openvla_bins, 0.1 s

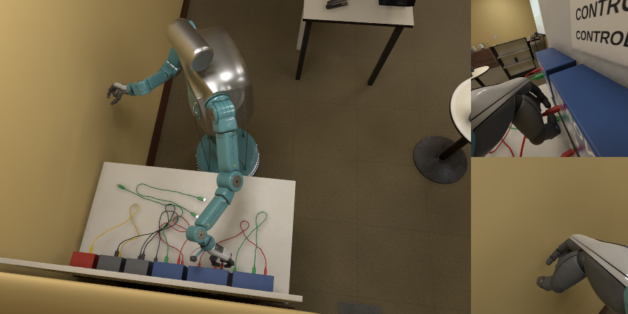R -654 -302 1875, -66 64 39, -54 -77 34, 17, tips 15 25 125, 15 70 125, 6 43 74. L -57 479 1563, 0 77 64, -100 -6 7, 7, tips 16 -31 106, 18 -61 108, 7 -45 63. Base. Camera 1781, -4 -38 -92

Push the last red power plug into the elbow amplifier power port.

128 128 128 128 128 128 44 128 128 128 128 128 128 128 128 128 128 128 128 128 128 128 40 128 126 128 128 128 128 128 128 130 128 128 128
